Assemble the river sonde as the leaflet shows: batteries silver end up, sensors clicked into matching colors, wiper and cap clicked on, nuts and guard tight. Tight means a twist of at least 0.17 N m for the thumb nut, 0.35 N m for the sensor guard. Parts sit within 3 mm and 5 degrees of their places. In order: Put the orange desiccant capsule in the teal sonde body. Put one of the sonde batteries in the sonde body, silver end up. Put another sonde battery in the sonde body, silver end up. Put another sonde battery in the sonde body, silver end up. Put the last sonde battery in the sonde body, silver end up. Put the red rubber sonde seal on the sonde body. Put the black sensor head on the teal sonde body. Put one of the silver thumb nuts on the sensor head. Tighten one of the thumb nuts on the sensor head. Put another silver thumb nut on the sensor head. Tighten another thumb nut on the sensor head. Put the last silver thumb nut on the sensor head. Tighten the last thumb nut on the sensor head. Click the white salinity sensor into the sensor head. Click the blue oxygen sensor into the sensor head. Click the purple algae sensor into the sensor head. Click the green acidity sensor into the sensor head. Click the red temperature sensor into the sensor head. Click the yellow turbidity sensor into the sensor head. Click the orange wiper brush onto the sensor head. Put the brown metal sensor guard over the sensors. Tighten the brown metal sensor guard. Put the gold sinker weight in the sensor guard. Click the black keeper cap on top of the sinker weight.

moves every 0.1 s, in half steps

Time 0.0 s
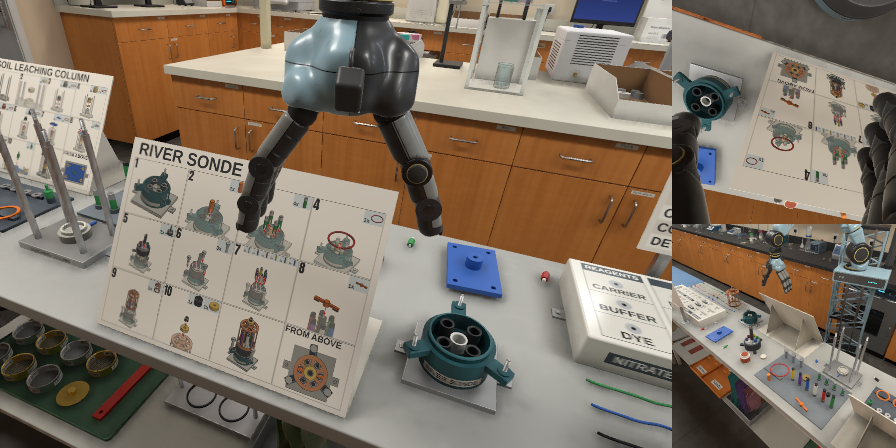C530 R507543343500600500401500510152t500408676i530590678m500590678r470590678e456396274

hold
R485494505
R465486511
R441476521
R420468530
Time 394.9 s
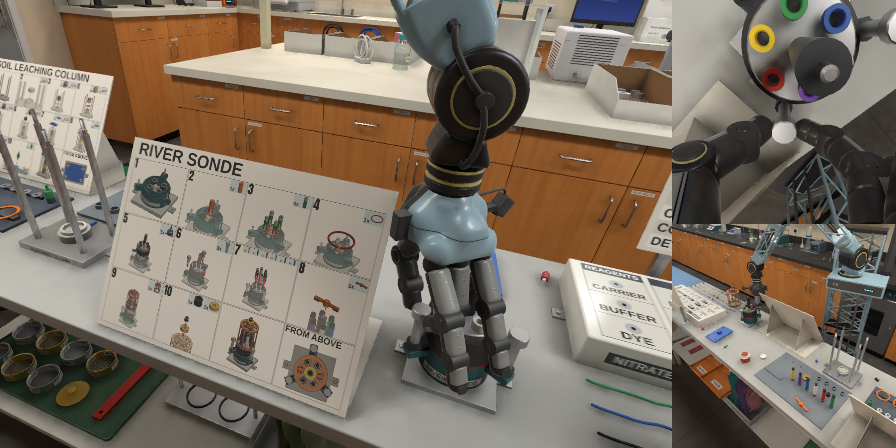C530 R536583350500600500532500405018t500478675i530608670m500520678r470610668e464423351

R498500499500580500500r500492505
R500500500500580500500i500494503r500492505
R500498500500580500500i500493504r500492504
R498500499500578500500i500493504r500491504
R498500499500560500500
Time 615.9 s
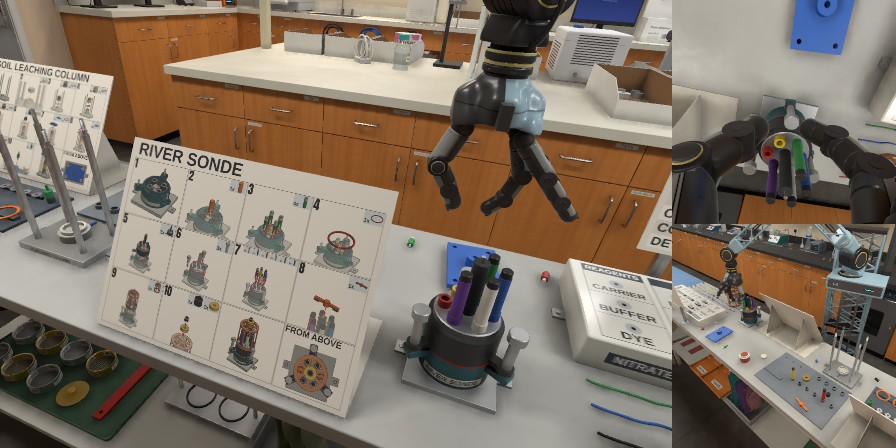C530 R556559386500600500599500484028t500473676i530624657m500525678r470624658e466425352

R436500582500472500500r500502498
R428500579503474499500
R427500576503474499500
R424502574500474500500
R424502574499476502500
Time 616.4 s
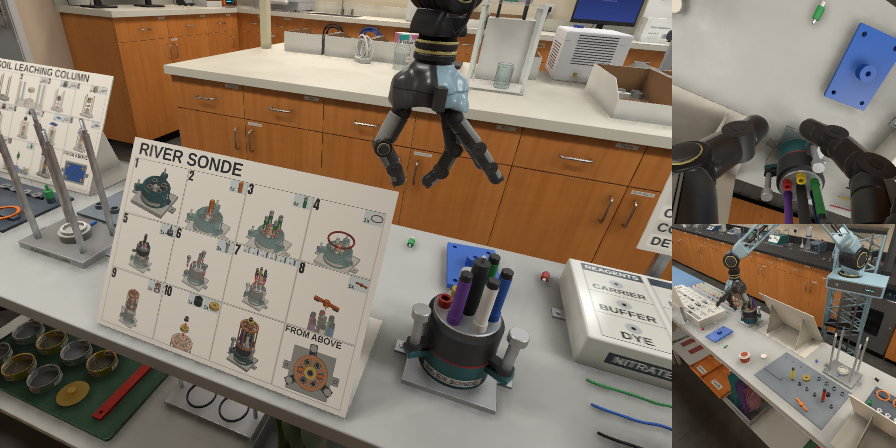C530 R537559406500600500600500509028t500473676i530624657m500525678r470625657e456423358

R420502573500476500500
R418504568500478500500
R411506563500480500500
R409508557500480500500
R408508550500482500500
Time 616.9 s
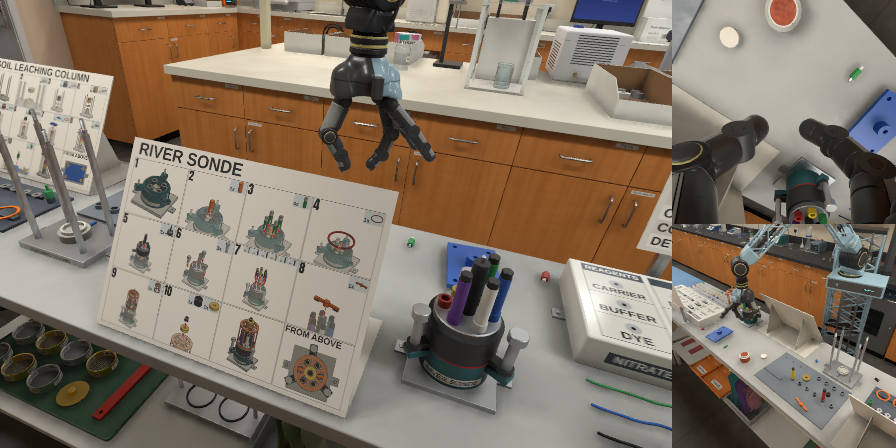C530 R514560423500600500596500528028t500473676i530624657m500525678r470625657e445421363

R405508545500484500500
R404510543499486502500
R402512542501486503500
R402512542502488501500
R401510539500488500500
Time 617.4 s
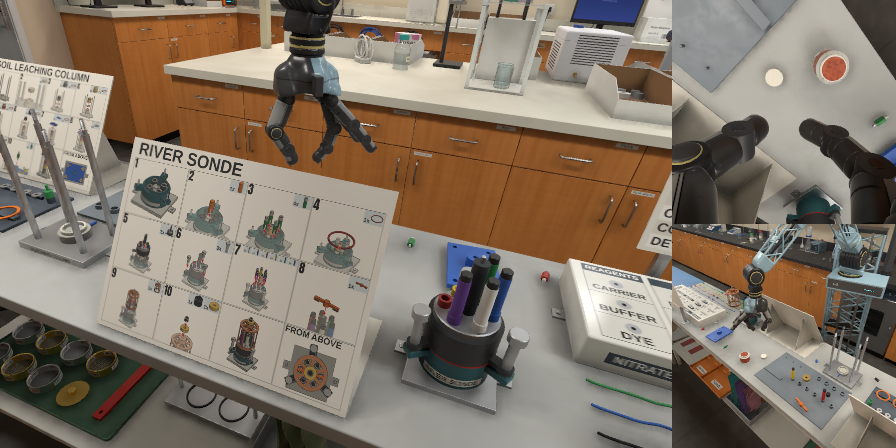C530 R489563434500600500592500539028t500473676i530624657m500525678r470625657e433419366

R401510541500486500500
R402512542500486500500
R403512540500486500500
R401512539500486500500e447506517
R401512539500488500500
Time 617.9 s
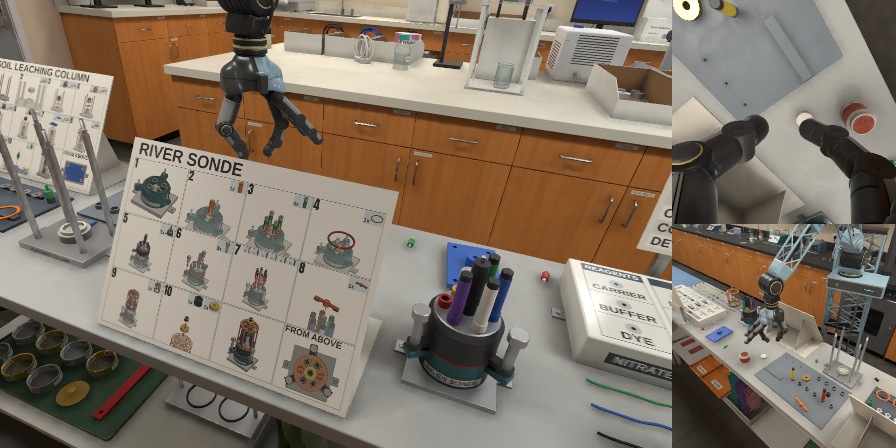C530 R466566444500600500587500550028t500473676i530624657m500525678r470625657e420420370

R403512540500488500500
R403512540499488502500
R401512539499488502500
R399514540500488500500
R399516540502488501500
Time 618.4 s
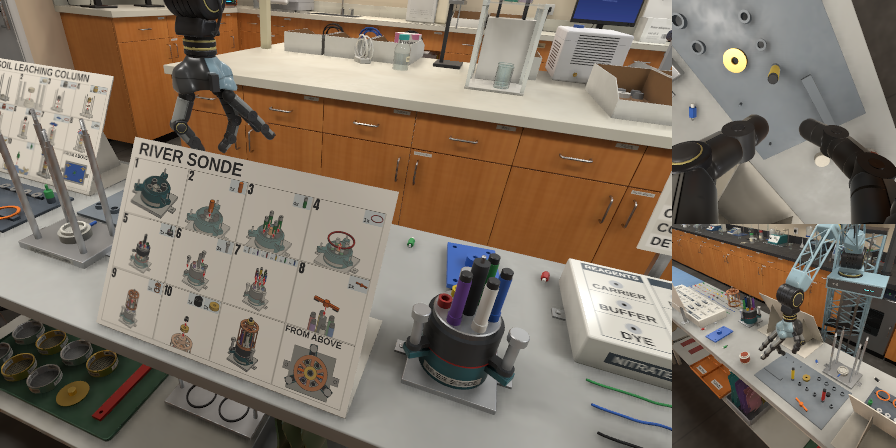C530 R437570456500600500580500560028t500473676i530624657m500525678r470625657e407423375

R401518539502492501500
R406520539500492500500
R404522538500494500500
R403522540502496501500
R404524538502496501500
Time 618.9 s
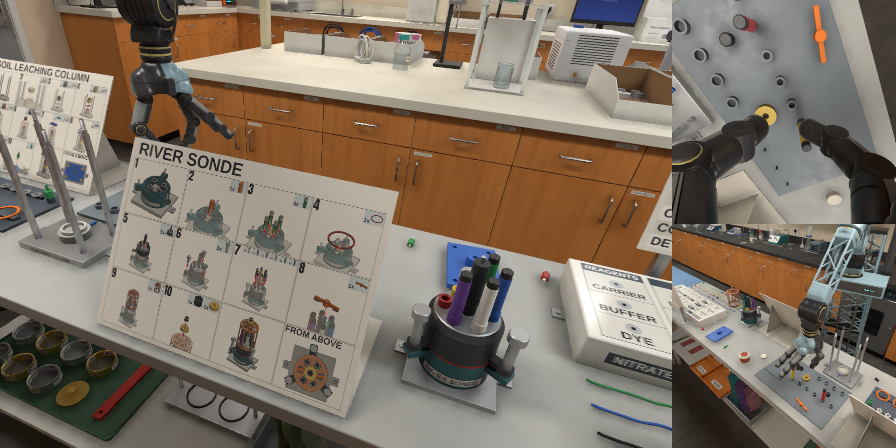C530 R414575465500600500577500564028t500473676i530624657m500525678r470625657e395430380

R404526538
R406530534500498500500
R416530530500498500500
R439538522
R462544514
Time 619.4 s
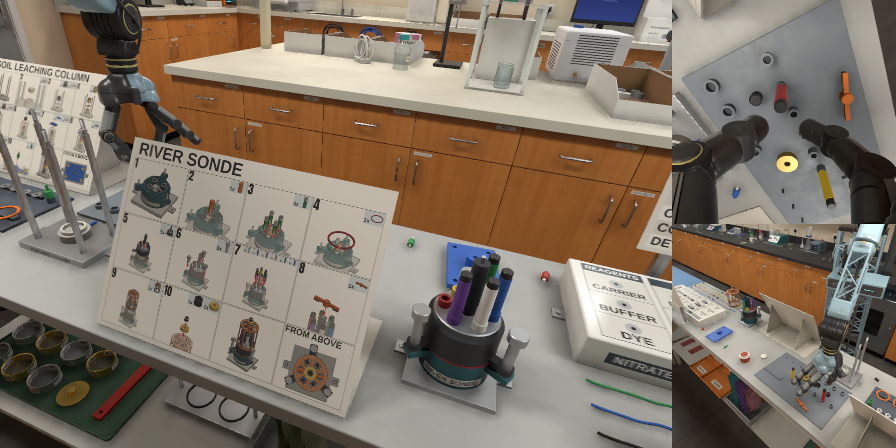C530 R391584474501600499576500565028t500473676i530624657m500525678r470625657e383440385

R484542508
R495536502
R500532500
R501530498
R500522500
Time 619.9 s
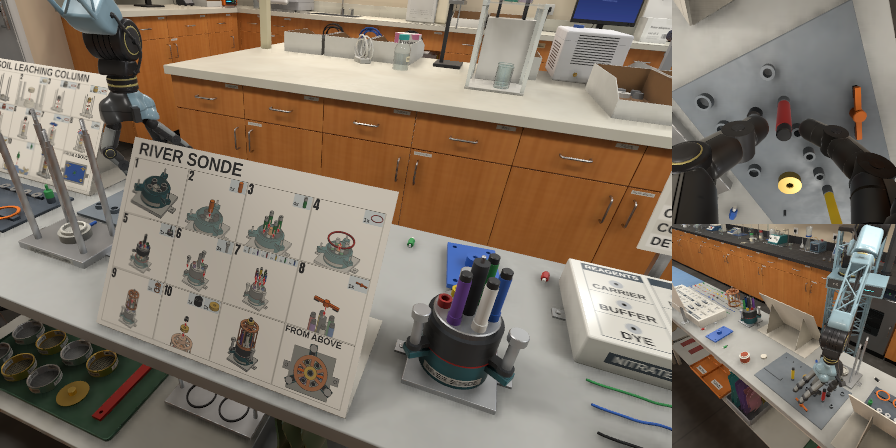C530 R390593474500600500576500566028t500473676i530624657m500525678r470625657e382446388

R500514500
hold
hold
R501500498
hold
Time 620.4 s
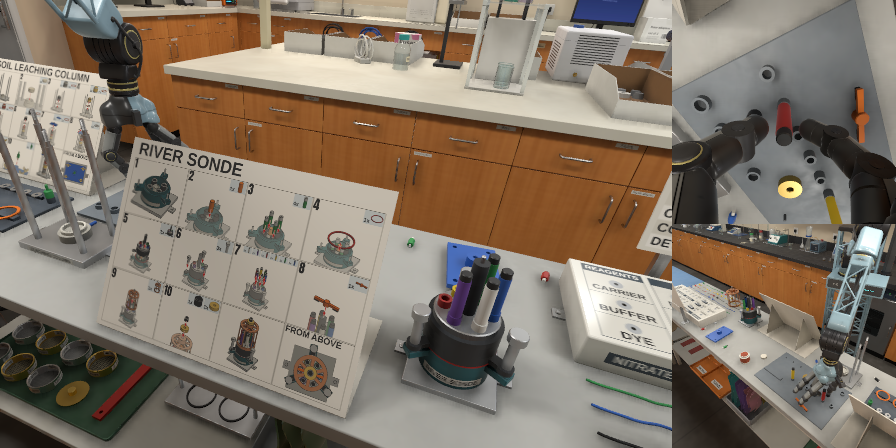C530 R390595474500600500576500566028t500473676i530624657m500525678r470625657e382447389

hold
hold
Rt500504500m500496500
R500500500t500506500m500494500
hold
Rt500506500m500494500
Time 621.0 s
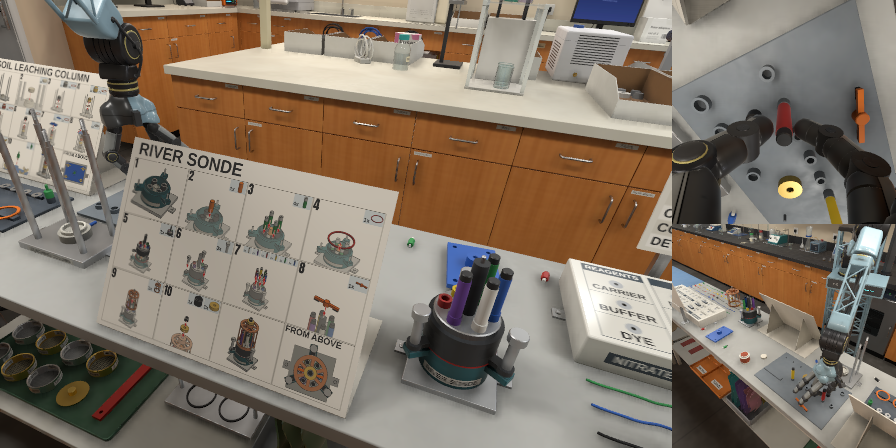C530 R390595474500600500576500565018t500478676i530624657m500520678r470625657e382447389

Rt500506500m500494500
Rt500506500m500494500
Rt500504498m500493497
Rt500512494i500495505m500479490r500495504
Rt500521490i500493506m500467482r500493506
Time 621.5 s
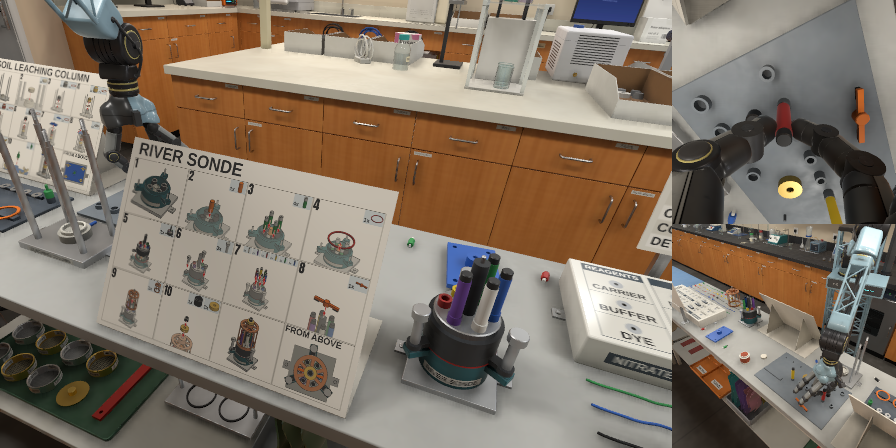C530 R390595474500600500576500565010t500482676i530622659m500515678r470622659e382447389

Rt500524488i500493506m500464480r500493506
Ri500492506r500492506
Rt500523489i500492506r500492506
Ri500492506r500492506
Ri500492505r500492505
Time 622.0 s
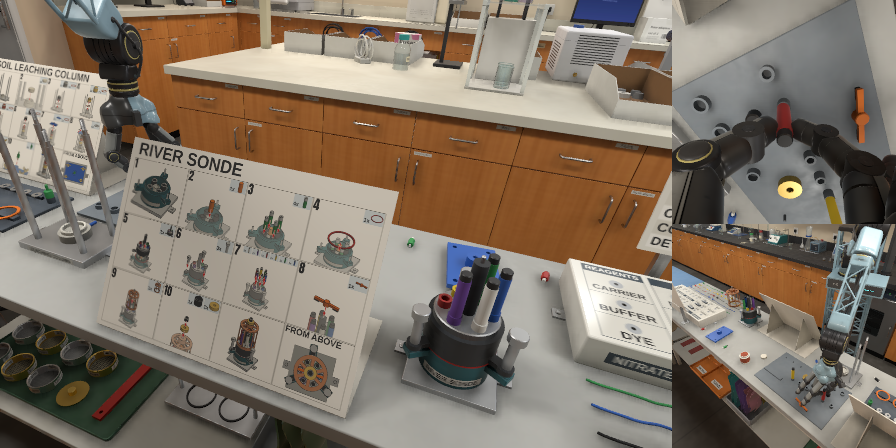C530 R390595474500600500576500565009t500483675i530610668m500515678r470610668e382447389

Ri500492505r500492505
R500498500r500493504
R500496500i500494503r500493504
R500494500
R498492499i500496502r500496502
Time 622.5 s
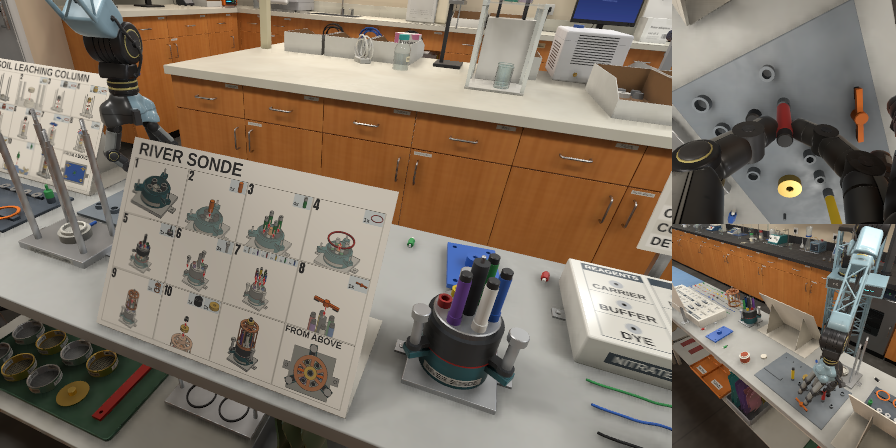C530 R390594475500600500576500565009t500483675i530600674m500515678r470600674e382447389

R498492499i500496502r500497501
R501492498
R501492498i500497501r500497501
R500490500
R500490500i500498501r500498501
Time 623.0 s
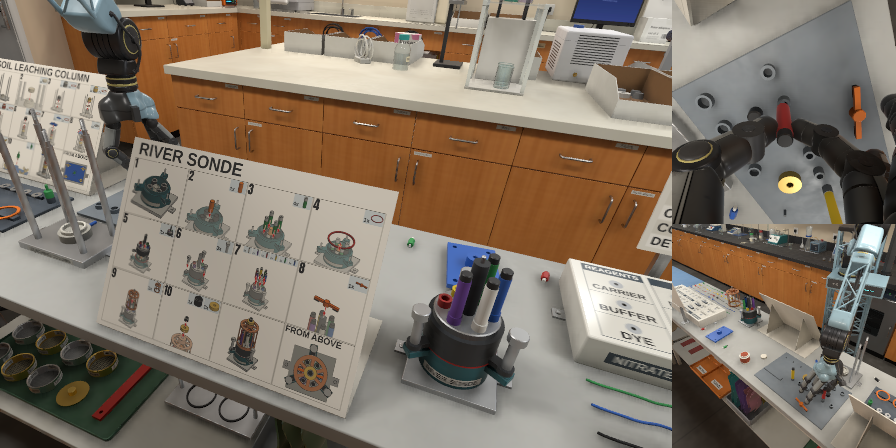C530 R390592474500600500576500565009t500483675i530596676m500515678r470596676e382446388

R500492500
hold
hold
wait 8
R500488500
R498476499
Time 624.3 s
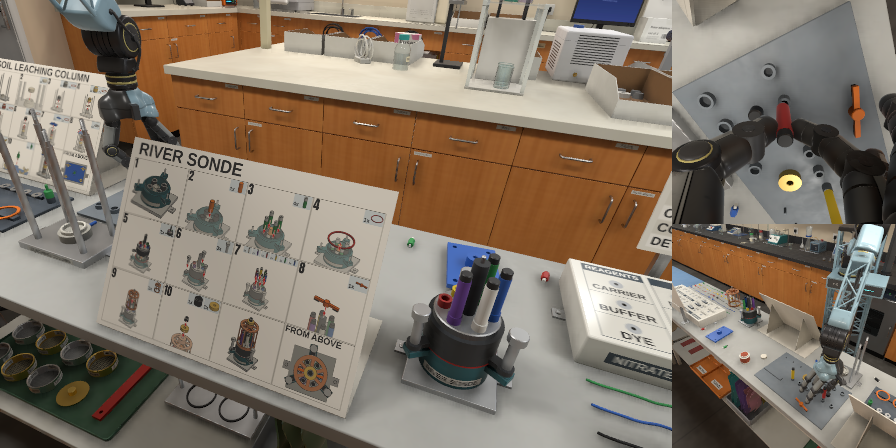C530 R390591474500600500576500565009t500483675i530595676m500515678r470595676e382445388

R498464499
R501458498
R502452501
R500450500
R500452500
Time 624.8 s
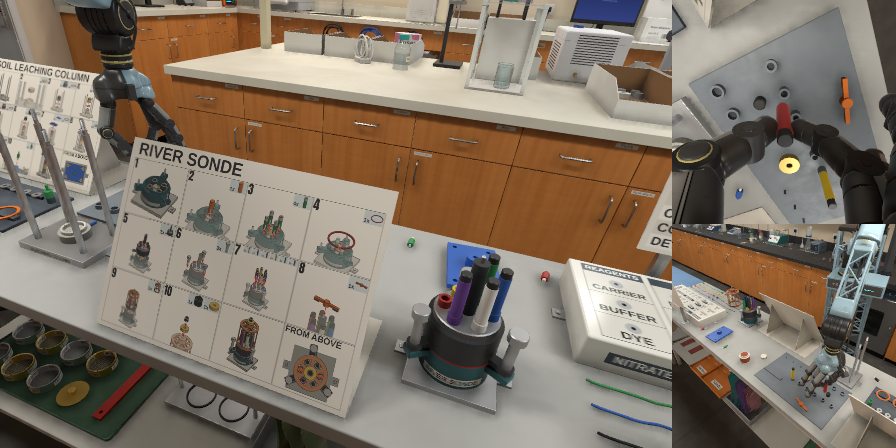C530 R390581474500600500576500565009t500483675i530595676m500515678r470595676e382438384

R500454500
R501464498
R500474500
R500486500
hold
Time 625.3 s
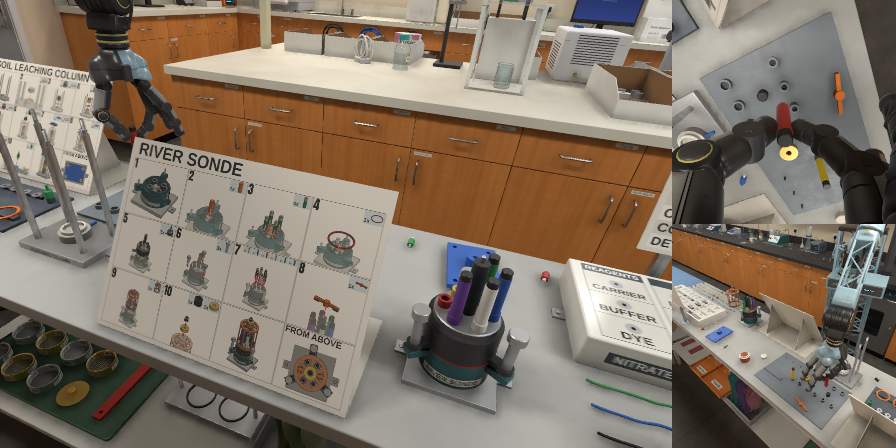C530 R390571474500600500576500565009t500483675i530595676m500515678r470595676e382434381

hold
hold
R516500498
R534498497
R556496495
R568494492
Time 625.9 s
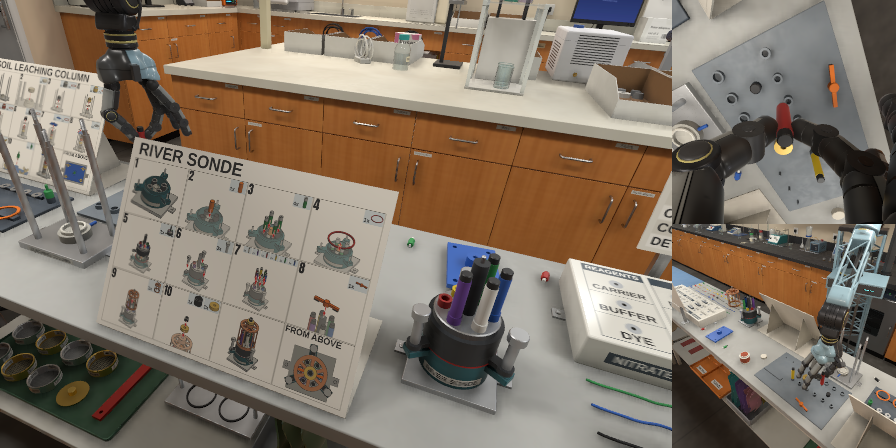C530 R394571474500600500576500565009t500483675i530595676m500515678r470595676e385433381

R576494488
R578494485
R581496477
R581498471
R581500467
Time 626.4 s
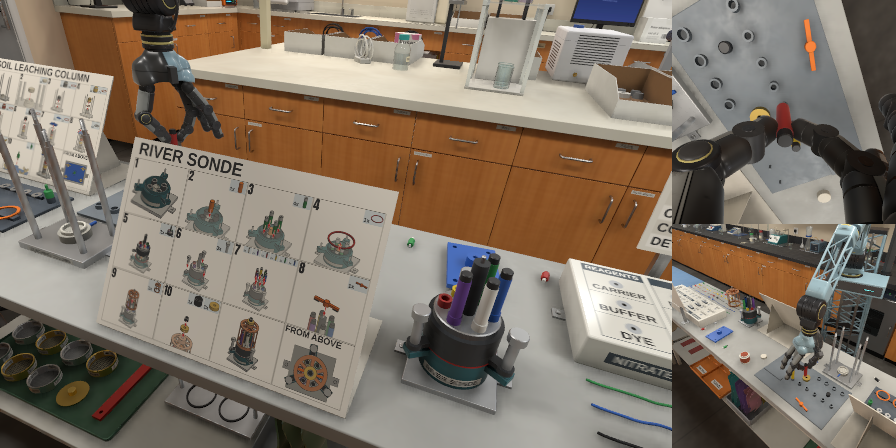C530 R414570470500600500575500566009t500483675i530595676m500515678r470595676e396429380

R582498465e537484489
R583498461e538484488
R583500461e541484489
R585500462e544486488
R585498462e544488488
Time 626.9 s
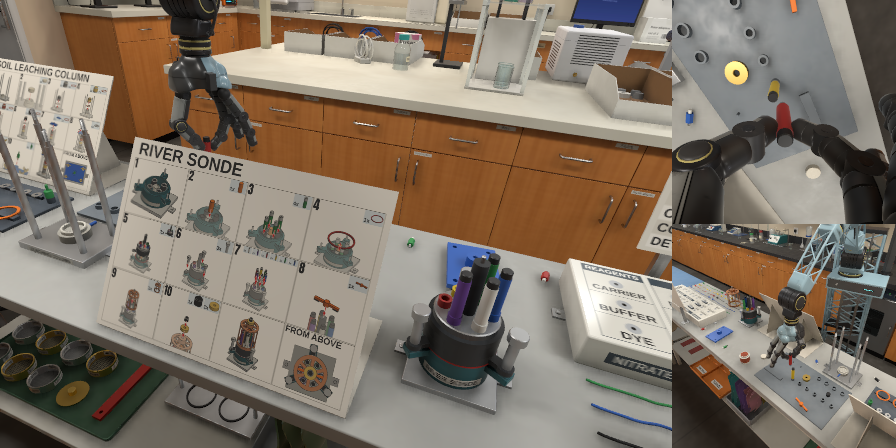C530 R438570459500600500576500566009t500483675i530595676m500515678r470595676e407425377

R584496464
R583496463
R583498461
R583496461
R583494461
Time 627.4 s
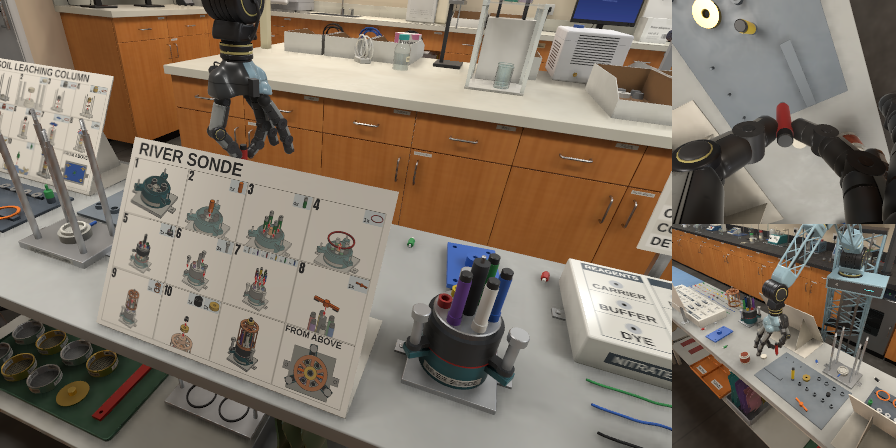C530 R460569449500600500575500566009t500483675i530595676m500515678r470595676e420423373

R582494460
R580494459
R580494458
R582494458
R582496458
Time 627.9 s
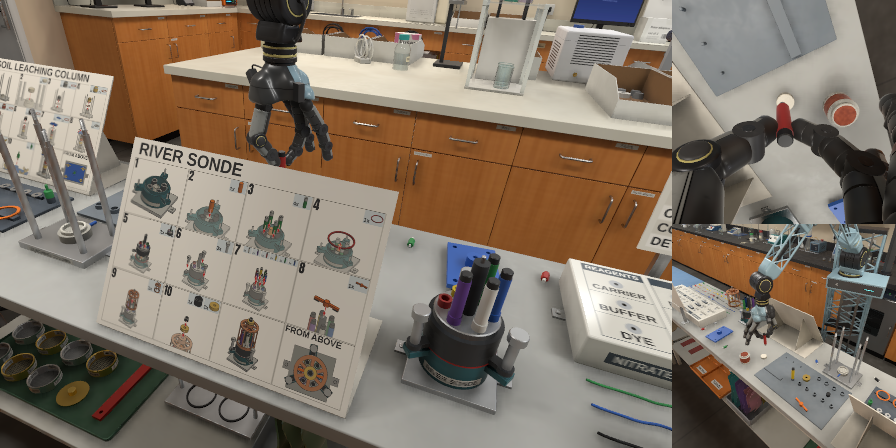C530 R482568438500600500575500566009t500483675i530595676m500515678r470595676e432421368

R582496460
R582494460
R582494460
R582494458
R580494458
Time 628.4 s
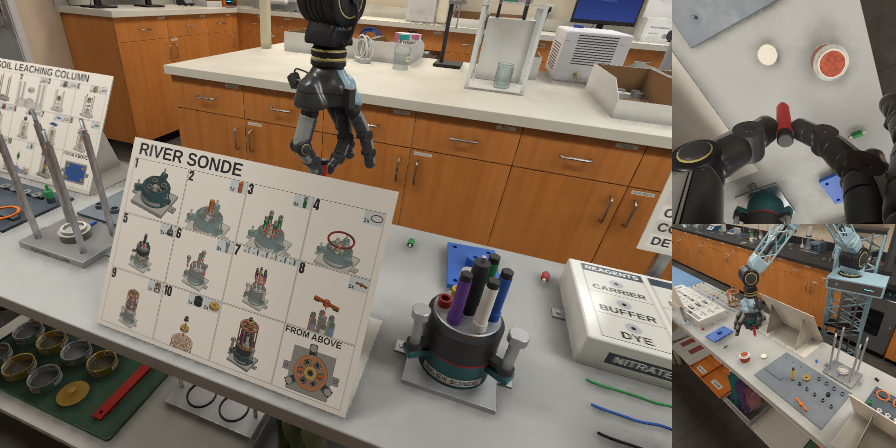C530 R503567428500600500575500566009t500483675i530595676m500515678r470595676e444421364

R579494457
R578494454
R577492450
R575490445
R569490442
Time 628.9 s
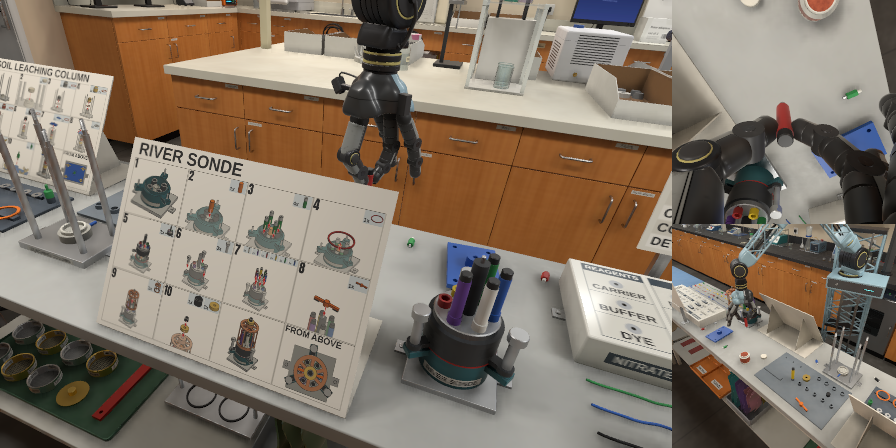C530 R523565415500600500575500566009t500483675i530595676m500515678r470595676e455422358

R567490439
R565488438
R564486435
R563488433
R563488433
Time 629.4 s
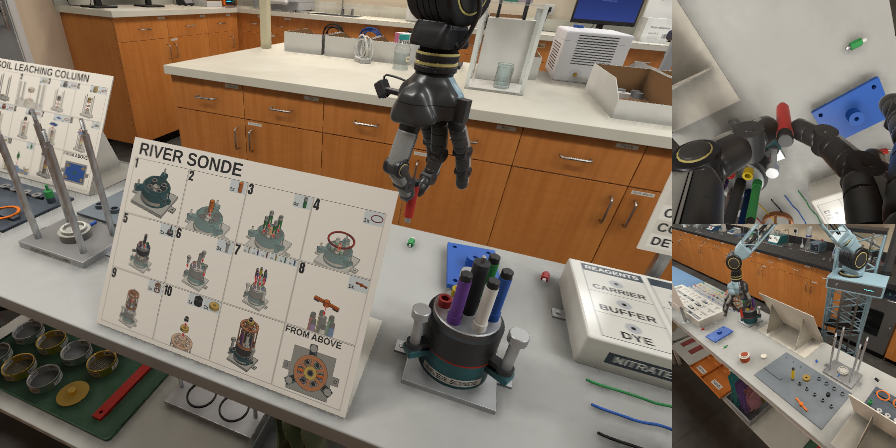C530 R540562399500600500575500566009t500483675i530595676m500515678r470595676e464421349

R561488432
R548488431
R534490428501500498500
R517492429
R502494427501500498500
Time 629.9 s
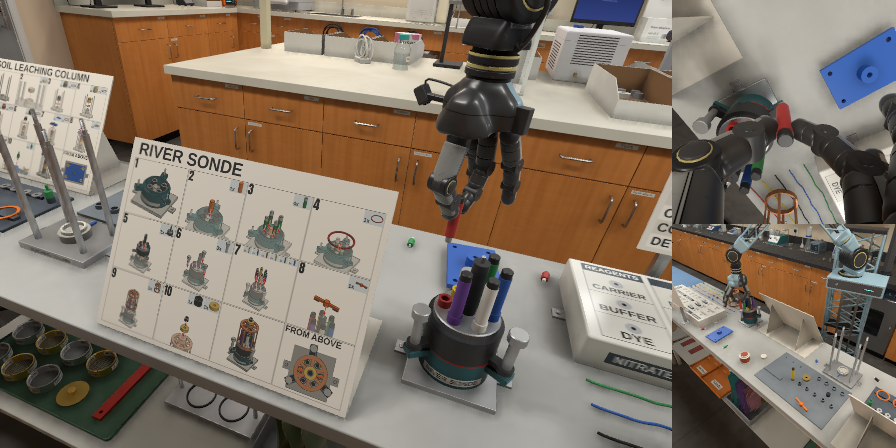C530 R552559380501600501575499566009t500483675i530595676m500515678r470595676e470418340

R489498433502500496500
R480498438
R474500442499500497500
R477502445499500497500
R484512456
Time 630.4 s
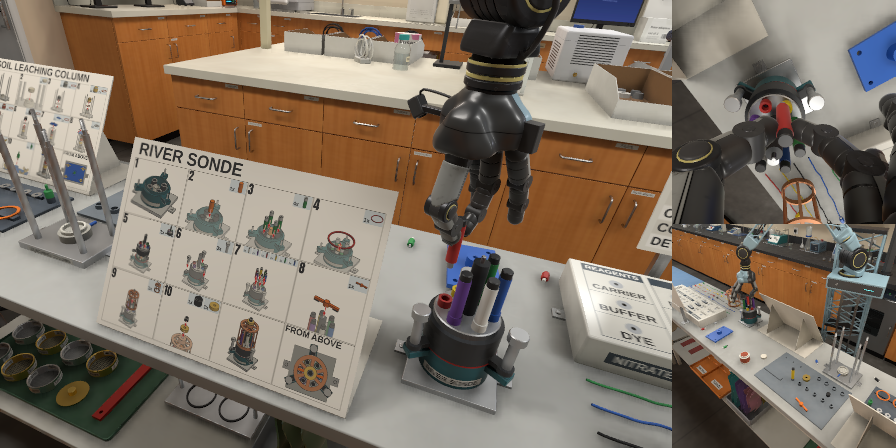C530 R547559364503600501575496566009t500483675i530595676m500515678r470595676e467410331

R490520468
R496526479
R499526487
R501518492
R500512494
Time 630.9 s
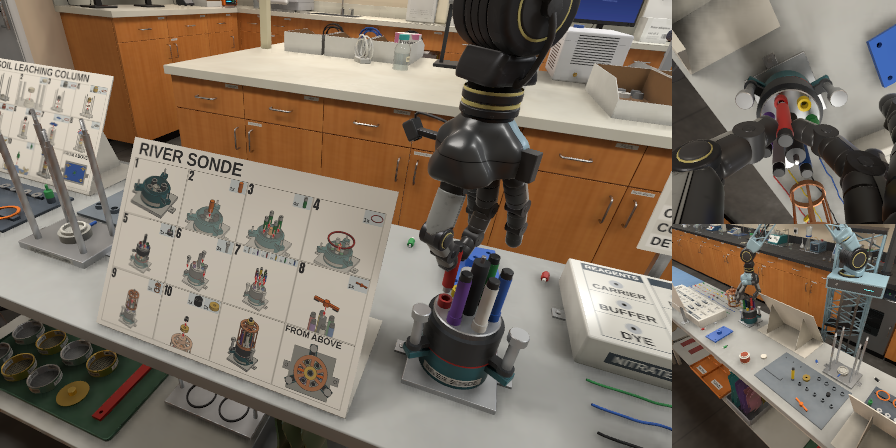C530 R546565359503600501575497566009t500483675i530595676m500515678r470595676e469411330

R500506496
hold
hold
hold
R500500500
R500504500
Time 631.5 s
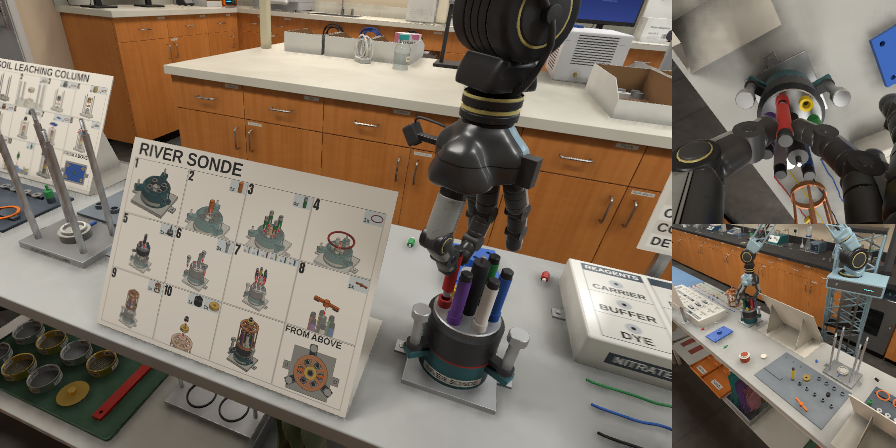C530 R546566358503600501575497566009t500483675i530595676m500515678r470595676e470412330

R500506500
R500508500
R500508500
R500508500
R500508500
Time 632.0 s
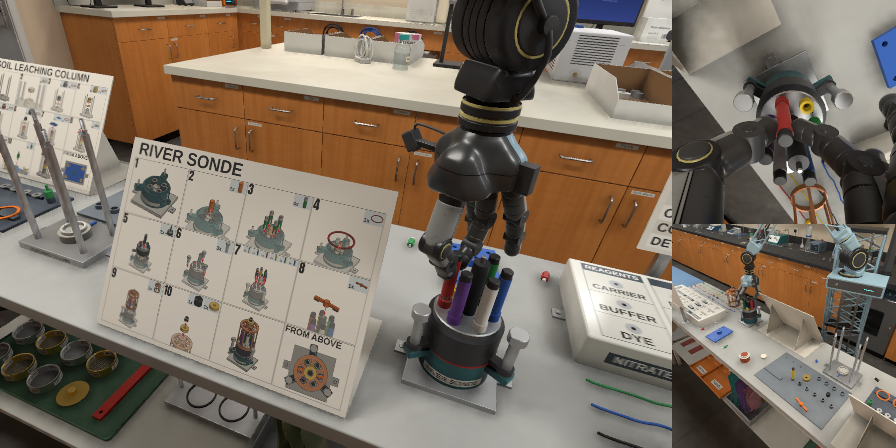C530 R546568358503600501575497566009t500483675i530595676m500515678r470595676e471413331

R500508500
R500506500t500522490m500464480
R500504500
R500504500
R500504500
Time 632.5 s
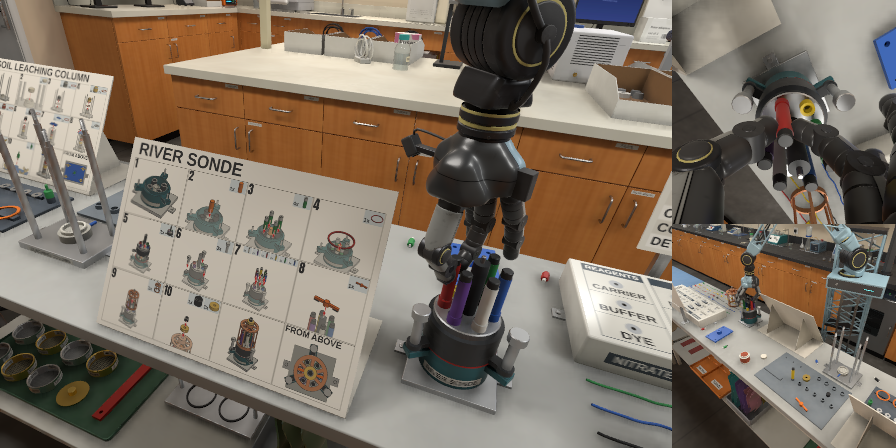C530 R546570358503600501575497566009t500483675i530595676m500515678r470595676e472414331

R500504500
R500506500
R500508500
R499508502
R499510502
R499512502
R500500500
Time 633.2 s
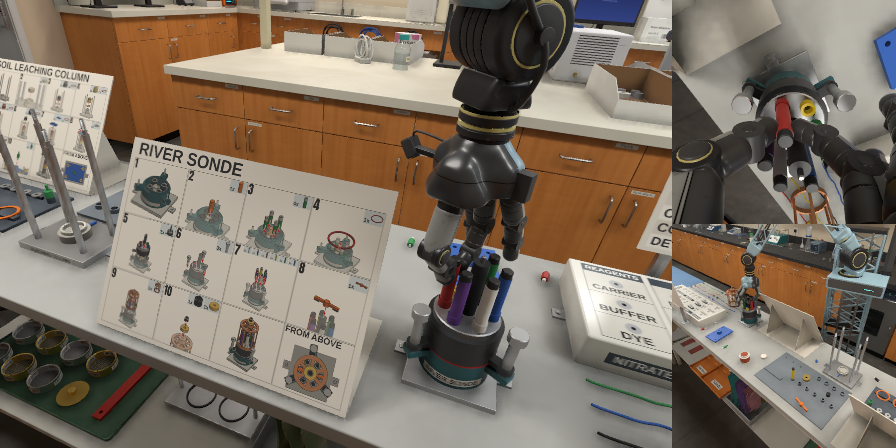C530 R546570358504600501575497566008t500483675i530595676m500515677r470595676e472414331

hold
hold
hold
hold
hold
R501498503
R501496503
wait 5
Rt500512496m500481492
R499498502t500499500m500499500
Rm500501500
hold
Rt500500499m500500499
R500500500t500500499m500500499
Rt500497499m500503499
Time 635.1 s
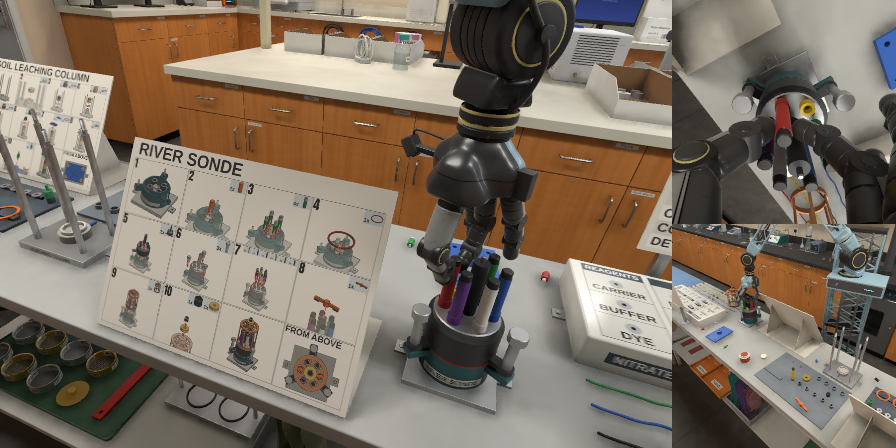C530 R546570358503600501575497566014t500480675i530595676m500518678r470595676e472414331

Rt500497500m500504500
R500500500t500497500m500503500
Ri500511494r500511494
R500498500i500517491r500517491
R500492500i500517490m500501501r500517490
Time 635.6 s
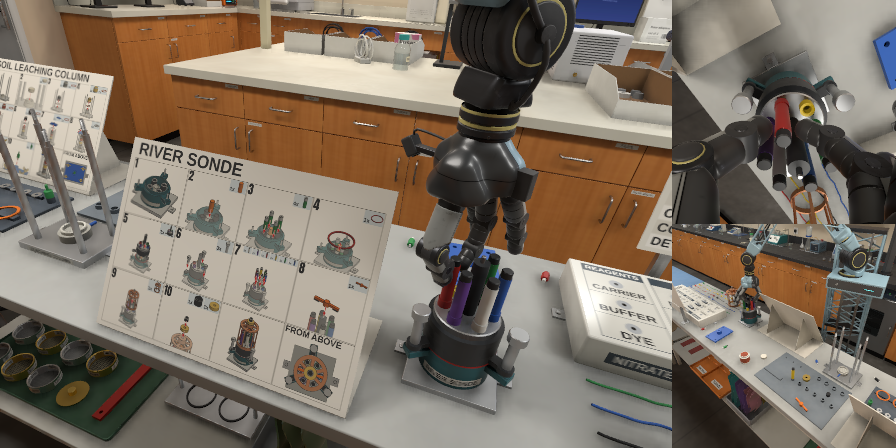C530 R546570358503600501575497566021t500477675i530605672m500521677r470604672e472414331

R500486500t500500501i500515489r500516489
R498478499499500502500i500511491r500513490
R497472501498500504500i500510492r500510492
R499468502498500504500
R499470502498500504500i500504497
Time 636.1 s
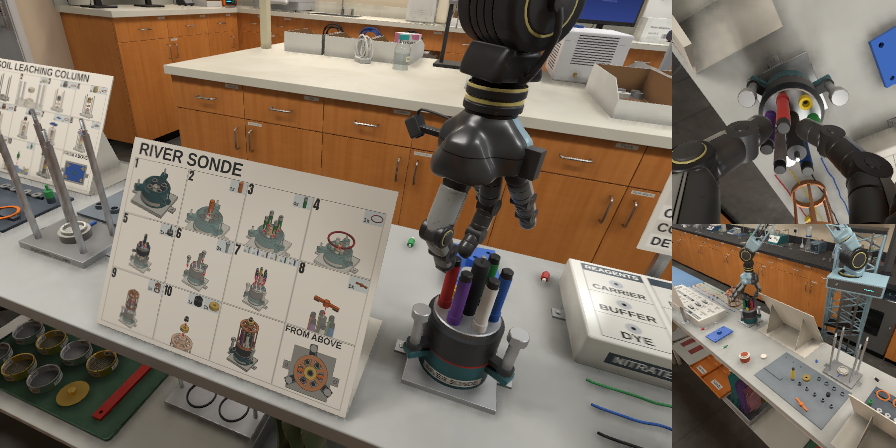C530 R546563358501600500575499566022t500477676i530624658m500522678r470624658e469411330

R499476502r500501499
R500484500499500502500r500501499
R500492500
hold
hold
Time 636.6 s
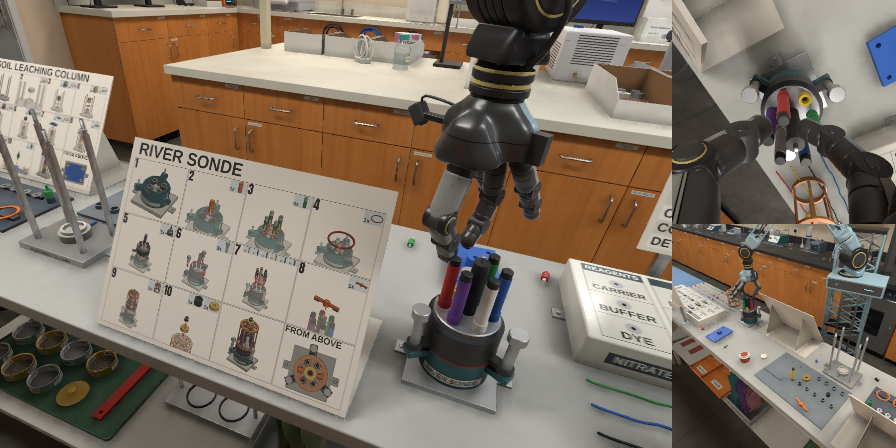C530 R546560358500600500575500566022t500477676i530625657m500522678r470624657e468410329

R505498519500502500500t500499500m500501500
R511494541500506500500t500497500m500502500
R520494567500508500500
R525494582500510500500
R521494589500512500500
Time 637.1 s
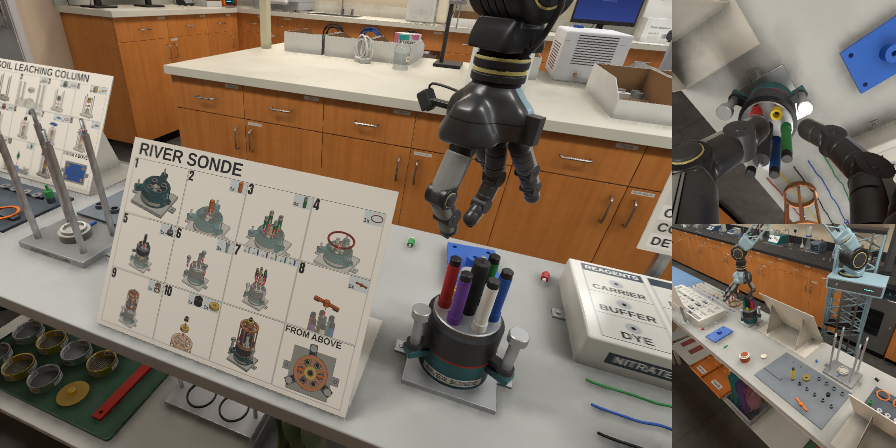C530 R550559373500600500580500561026t500474676i530625657m500524678r470625657e469414336

R514494592500512500500
R492498592500512500500
R473500591501514498500
R450504583501514498500
R437506578503514499500
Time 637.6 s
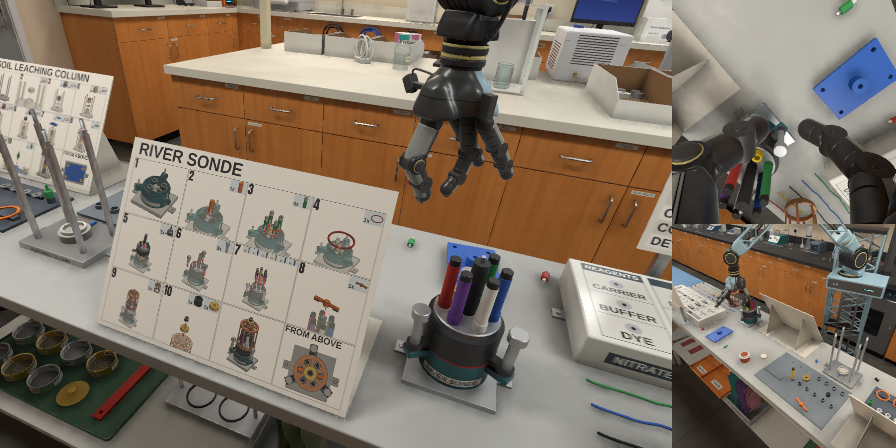C530 R544559396500600500586500550027t500474676i530625657m500524678r470625657e465420348

R428508574502512501500
R426508573500512500500
R424508573500512500500
R423508570500512500500
R422508567500512500500
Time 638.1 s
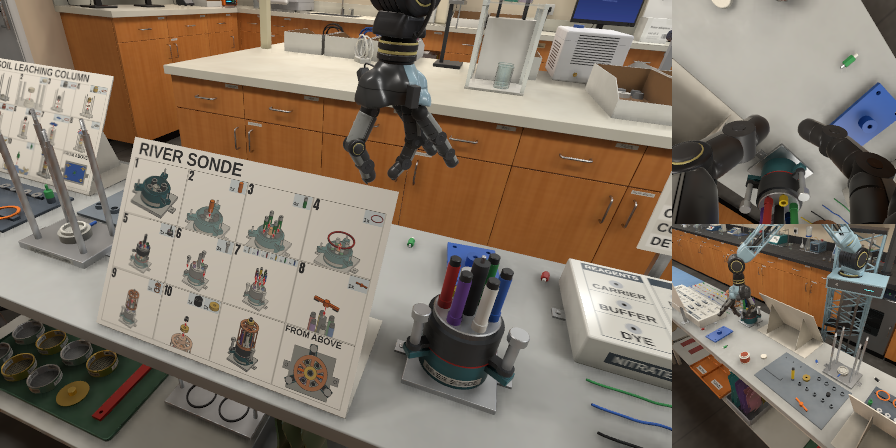C530 R525561415500600500592500540027t500474676i530625657m500524678r470625657e453421358

R419510564500512500500
R413514559500512500500
R411516554500510500500
R407518546502508501500
R406518543502508501500
